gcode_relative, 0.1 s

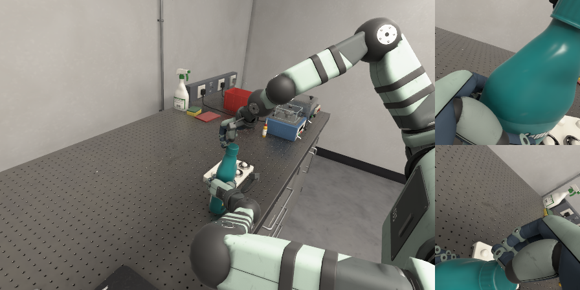R 566 -142 247, 2 0 -100, 90 -43 2, 0, tips 25 44 97, 19 45 103, 6 49 103, -8 36 47. L 556 -138 122, 27 -90 -34, -96 -28 -2, 56, tips 10 -7 105, 17 -76 107, 5 -75 106, -10 -76 103. Camera 263 469 620, 42 -77 -48, -85 -52 9

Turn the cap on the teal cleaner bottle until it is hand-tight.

T1 G91 G1 X0.3 Y0.0 Z5.2
T1 M100 (thumb) -0.9 -13.5 6.1
T1 M100 (index) 1.4 11.7 3.3
T1 M100 (middle) 0.0 12.0 4.7
T1 M100 (ring) 0.0 -1.0 3.1
T2 G91 G1 X0.0 Y0.0 Z0.0 A0.0 B0.0 C0.0 S41.1
